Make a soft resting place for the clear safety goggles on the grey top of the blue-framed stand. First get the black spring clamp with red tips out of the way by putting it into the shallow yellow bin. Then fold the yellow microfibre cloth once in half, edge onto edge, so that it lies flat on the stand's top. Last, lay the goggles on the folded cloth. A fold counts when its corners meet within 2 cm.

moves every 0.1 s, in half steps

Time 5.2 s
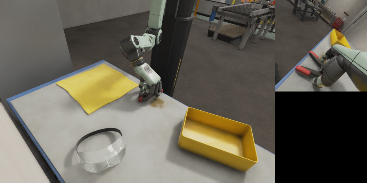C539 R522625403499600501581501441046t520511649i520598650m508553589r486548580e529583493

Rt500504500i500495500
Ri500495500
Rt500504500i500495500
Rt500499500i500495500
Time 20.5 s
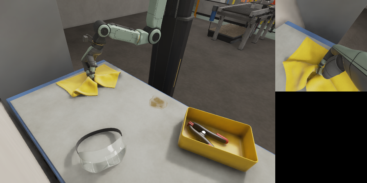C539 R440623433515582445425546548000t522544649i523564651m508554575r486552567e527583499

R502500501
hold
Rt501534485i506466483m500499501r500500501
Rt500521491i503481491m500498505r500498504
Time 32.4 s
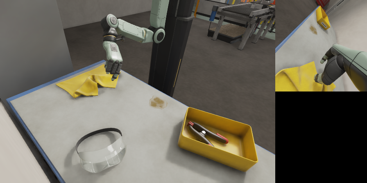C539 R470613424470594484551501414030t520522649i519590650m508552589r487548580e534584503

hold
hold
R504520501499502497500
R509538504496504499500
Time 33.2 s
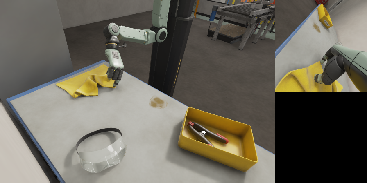C539 R471624425471594483549500413030t520522649i519590650m508552589r487548580e538583506

R498516499
R500514500
hold
R500508500499500497500t501500500
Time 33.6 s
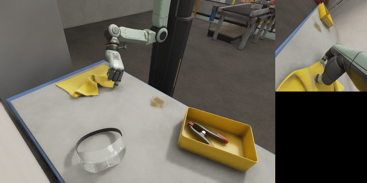C539 R471625425470594483549500413030t518522649i519590650m508552589r487548580e539583507

hold
Rt502500500
Rt502503500i500497500
Rt502501500i500498500
R498508499497498497500t503514498i502486498m500500499r500500498
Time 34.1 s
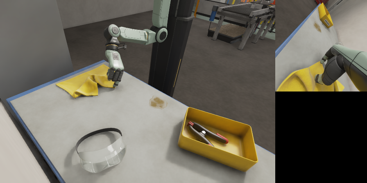C539 R471625425471594483549499413029t518522649i519589650m508552589r487548580e539583507

R498508499495498496500t504527494i504474494m500500496r500500496
Rt505537490i505466489
R500508500497498497500t505531490i504473490m500500496r500500496
Rt503520493i503483493m500500496r500500497
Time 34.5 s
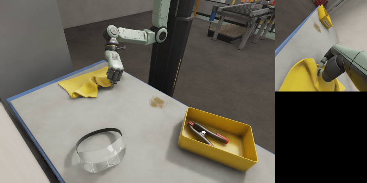C539 R471626425472594480550496414000t519546644i523566645m508552585r487548575e538583506

R502504501497498497500m500500496r500500497
R500504500495498496500t503520493i503481493m500500496r500501497
Rt504521492i504480492m500500496r500501497
Rt504522491i504478490m500500496r500501497
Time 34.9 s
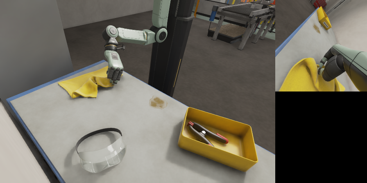C539 R471625424474594477551494414000t520549645i527565647m508552579r487549571e538583506

Rt504524490i504476489m500500497r500501497
Rm500501498
Ri501478490m500501498r500501498
Rt506521492i503478490m500502498r500502498
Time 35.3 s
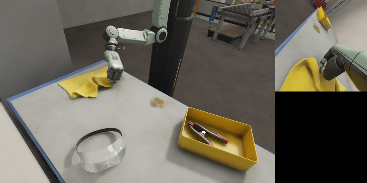C539 R471626424474594477551493414000t515553643i524560646m508553576r487550568e538583506

Rt507520492
Rt508522491i504479489
Ri504478488
Rt509523490
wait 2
R499494502500506500500
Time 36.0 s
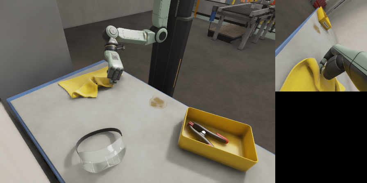C539 R471626424474594477551493414000t513553644i523560647m508554575r487552567e538583506

R499484502497510501500
R499474502494516500500i505477488
R500466506494520500500
R497456514492516499500
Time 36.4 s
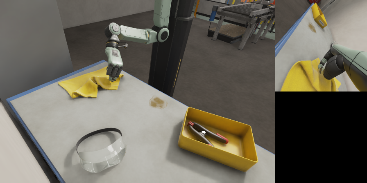C539 R471622425472593477542491410000t513553644i523561647m508554575r487552567e542583508

R492448521490510498500t506494504i498508503m499498514r500496513
R502514494504496501500t506496504i499505503
Rt506497504i499504503
Rt504501502i500499502
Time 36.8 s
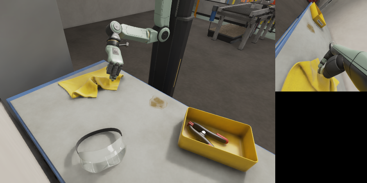C539 R471619426471593478540490409000t518548648i522566650m508552589r487548579e543583509

Ri500496500
R501500503t502512496i502488496m500500499r500501499
R502496501t502515495i502486495r500501498
R502484494501500498500t501504497i500499498
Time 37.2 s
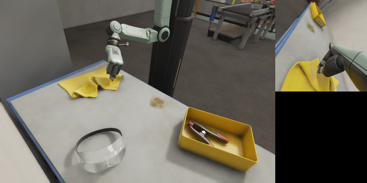C539 R471619426471593477540490409000t519548649i522561650m507552589r487548579e543583509

R502476490504500495500t501486500i498517501m500500501r500500501
R502482488509500486500t501476500i497525500
R502494484515500478500i498521501
R504502478521500474500i498514500
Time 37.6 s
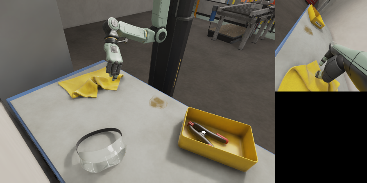C539 R472616423480597484539493408019t519529649i520582651m508552589r487549580e536583505

R505506474521500474500
R506506479517500477500
R504508484514500480500
R504520489509500488500
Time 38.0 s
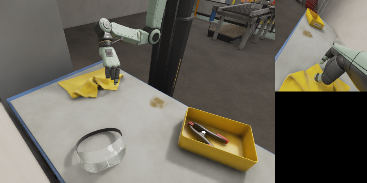C539 R474617419498600498538499408027t519524649i519588650m508552589r487549580e525583497

R503530493504500495500
R501530496
R501526498
R502522501
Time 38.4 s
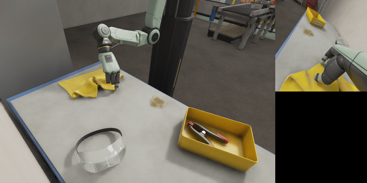C539 R475624418500600500538500408027t519524649i519588650m508552589r487549580e525583496

R500516500
hold
Ri500500499
hold
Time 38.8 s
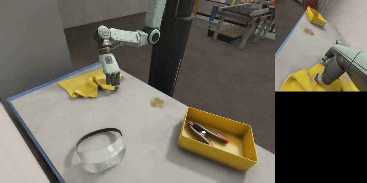C539 R475625418500600500538500408027t519524649i519588650m508552589r487549580e525583496

Rt500501499
Rt500505499i500498500
R499508502496500499500i500497501
R499506502495500496500t500507500i500494500
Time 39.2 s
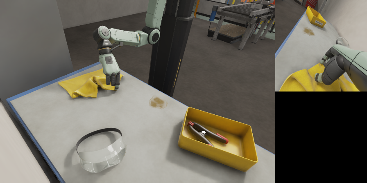C539 R474625418500600499538499408025t519526648i520587650m508552589r487549580e525583497

Rt500503500i500496500
R500508500496500499500t500505501i500494500
R500508500496500499500t500507500i501492500
R500508500496500499500t500510500i501489500
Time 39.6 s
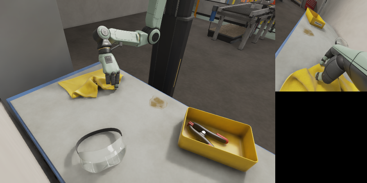C539 R474625418501600497538497408019t519529649i520582650m508552589r487549580e525583497

R500510500494500498500t500511500i501488500
Rt501503500i501495500
Rt501502500i501495500
Rt501503500i501494500
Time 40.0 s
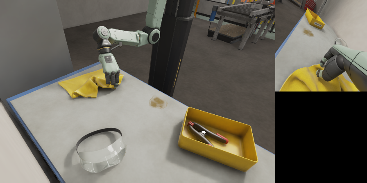C539 R474625418502600495538495408004t519539648i522571650m508552589r487549580e525583497

Rt500502501i500495500
Rt500503501i500494500
Rt501504500i501494499
R501510498499500497500t501505500i501494499
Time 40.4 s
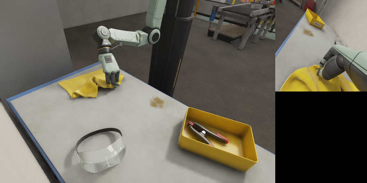C539 R474625419502600495538495408000t519541649i522566651m507552589r487549580e525583497

Rt501501500i501493499
R500510500
Rt501505499i501495499
Rt502519494i503482493m500500498r500500498
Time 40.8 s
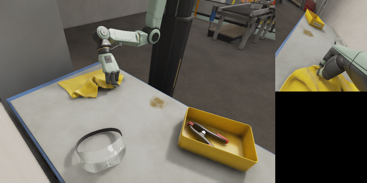C539 R474625418503600495538494408000t519541649i522563651m507552589r487549580e525583497

Rt504532487i506470486m501500496r500500496
Rt504538483i507464481
Rm500500496r500500496
Rm500500496r500500497
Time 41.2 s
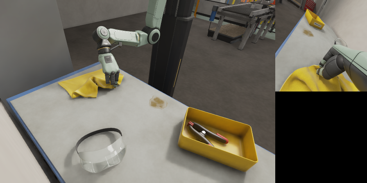C539 R474625418503600495538494408000t519543649i522563650m508552585r487549576e525583497

Rm500500496r500500497
Rm500500496r500501497
Rm500500496r500501497
Rr500501497
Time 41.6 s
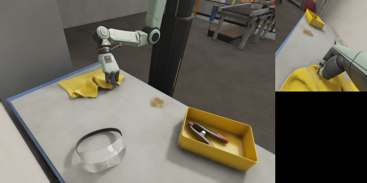C539 R474625418503600495538494408000t519543649i523563650m508553581r487549572e525583497

Rm500500497r500501497
Rm500501497r500501497
hold
R500506500498500499500r500501498
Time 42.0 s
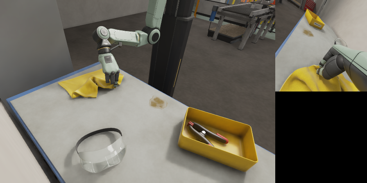C539 R474625418503600495538494408000t519544649i523563650m508553576r486551568e525583497

R499494502496502500500m500501499
R499478508492504499500
R496458516488504498500
R491446524486506497500
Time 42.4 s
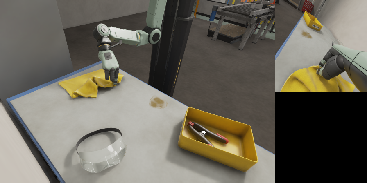C539 R474622419503599490536490407000t519544649i523563650m508554575r486552567e527583499

R487446534486508497500
R484452541488508498500t505536484
R480458546489508496500
R478466552489508496500
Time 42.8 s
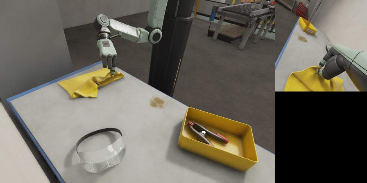C539 R470609428504598478529478407000t519544649i523563651m508554575r486552567e529583501

R478474558489508496500
R477482562489508496500
R476494564489508496500
R476504564490508498500
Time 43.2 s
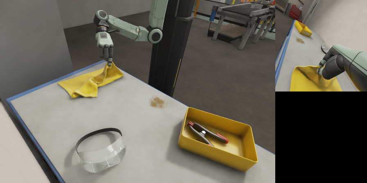C539 R465605441505595468523468408000t519544648i523563651m508554575r486552567e531583503

R477514562490508498500
R478524558489508496500
R478536552489510496500
R480546546489510496500
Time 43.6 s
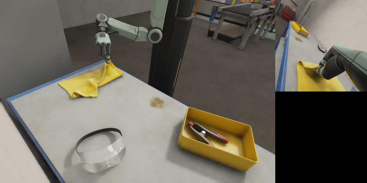C539 R460609453505591459515459410000t519544648i523563651m508554575r486552567e532583504

R486554537488508498500
R490554526490508498500
R496546518493508497500
R498534510494506498500
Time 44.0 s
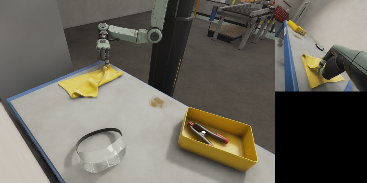C539 R458619459505587451509451413000t518544648i523563651m508554575r486552567e533584504

R499520504
R499506502
hold
hold
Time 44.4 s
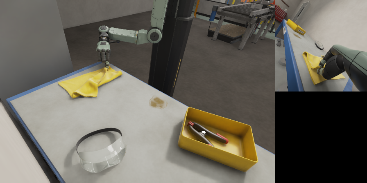C539 R458623460504586450507449414000t518545648i523563651m508554575r486552567e533583504

R504486495504500501500
R510470491506500500500
R514458486508500501500
R517452483508500501500
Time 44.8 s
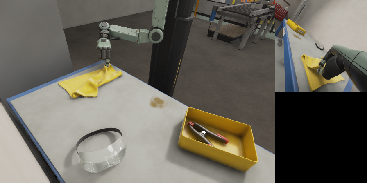C539 R460617458503588454508453412000t518544648i523563651m508554575r486552567e536583503

R520450480511500500500
R521452478511500500500
R524456475511500500500
R526458471511500500500
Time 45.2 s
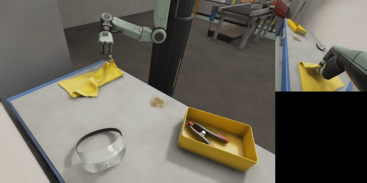C539 R464608455503592461508461408000t518544648i523563651m508554575r486552567e539583504

R527460468511500500500
R530462466513498501500
R533468463515498501500
R534476461515500501500
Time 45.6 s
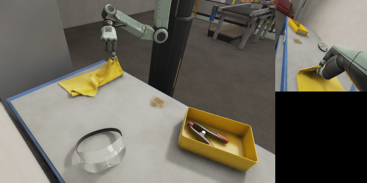C539 R471598447502596472509472404000t518544648i523563651m508554575r486552567e541583505

R534488461515500501500
R534500461515500501500
R527508468513500501500
R519510477510500502500
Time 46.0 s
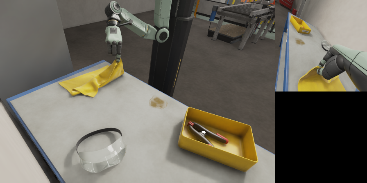C539 R478598439501599484508484402000t518544648i523563650m508554575r486552567e542583507

R509506488
R503502497
hold
hold
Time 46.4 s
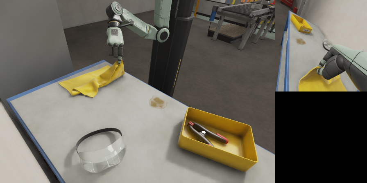C539 R479599438501599486508486401000t518544648i523563650m508554575r486552567e542583507

hold
R491504514496500499500
R481510527491500496500
R474514539486500497500
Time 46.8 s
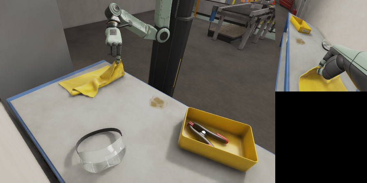C539 R477600441502598481508481402000t518544648i523563650m508554575r486552567e543583507

R470518546485500499500
R468524546485500499500
R469530544485500499500
R470534540485500499500
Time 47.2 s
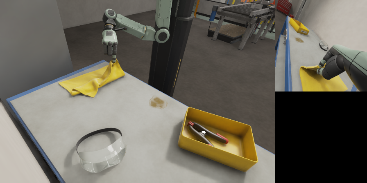C539 R470606451503595469508468405000t518544648i523563651m508554575r486552567e543583505

R471536538485500499500
R471538536485500499500
R474542535485500501500
R477546532485500499500
